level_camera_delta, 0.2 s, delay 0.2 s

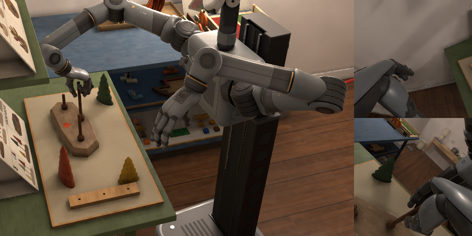R -319 1117 1651, -1 100 0, 87 1 49, 18, tips 17 30 123, 25 64 125, 6 63 124, -13 40 66. L 31 880 1131, 0 100 0, 72 0 69, 96, tips 17 13 122, 29 -106 123, 6 -107 125, -18 -107 121. Camera 1297, 3 59 80, 100 -5 0

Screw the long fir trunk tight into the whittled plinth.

R499499500500397500501t500500500i500499500m500500500r500500500 L500500500500500500500
